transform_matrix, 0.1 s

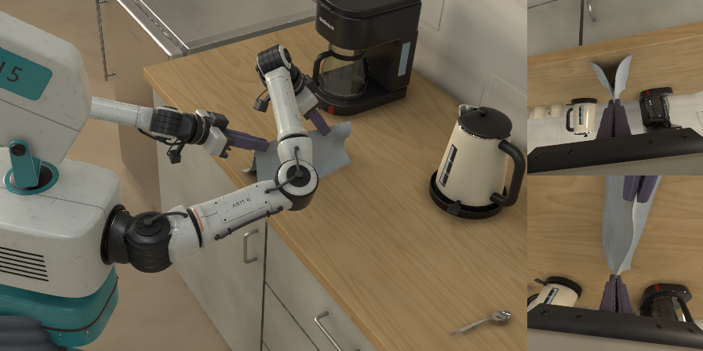R 594 -473 988, 32 -43 -84, 78 63 -2, 2. L 493 -345 986, 54 -69 -48, 77 63 -5, 3. Camera -941 -681 2126, 75 17 -64, 25 -97 3
right matrix: -0.536 0.780 0.324 0.594 0.651 0.625 -0.431 -0.473 -0.538 -0.020 -0.842 0.988; gripper: 0.002
left matrix: -0.338 0.772 0.539 0.493 0.342 0.634 -0.693 -0.345 -0.877 -0.050 -0.478 0.986; gripper: 0.003

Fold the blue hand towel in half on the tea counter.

right matrix: -0.543 0.776 0.321 0.600 0.642 0.630 -0.437 -0.468 -0.542 -0.031 -0.840 1.016
left matrix: -0.355 0.765 0.537 0.499 0.329 0.640 -0.694 -0.341 -0.875 -0.069 -0.479 1.015
